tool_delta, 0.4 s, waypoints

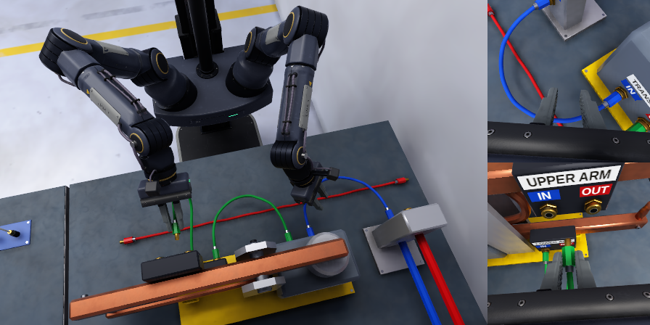R -171 756 188, 13 74 -66, -98 0 -20, 16. L 213 877 288, 50 83 -24, -43 0 -90, 30. Base. Camera 1005, -1 91 42, 100 1 0

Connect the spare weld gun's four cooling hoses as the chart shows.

R516477502502500499484 L572416545516496476500 B500500500
